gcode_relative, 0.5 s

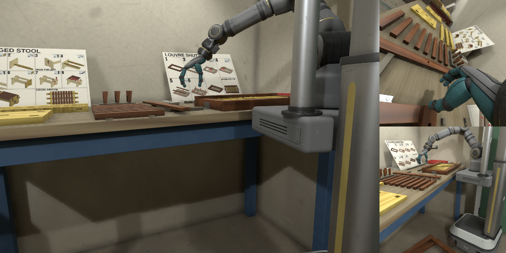R 406 349 893, 0 -1 -100, 24 97 -1, 48, tips 13 9 105, 18 69 105, 4 70 106. Base. Camera -605 500 893, 98 -13 -17, -14 -99 -2

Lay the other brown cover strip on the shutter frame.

G91 G1 X-20.8 Y68.7 Z-2.8 A0.2 B0.0 C20.3 S48.8
